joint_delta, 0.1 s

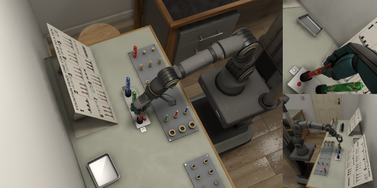R joints -12 12 -8 90 -1 41 4, 562 46 982, 0 0 -100, 100 1 0, 4, tips 13 32 104, 18 49 105, 3 48 105. Torso joints 431. Base. Camera 776 476 2148, -19 -39 -90, -92 38 3

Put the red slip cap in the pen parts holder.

R499500500514498488502496t500511497i499492497m500495498 B500500500
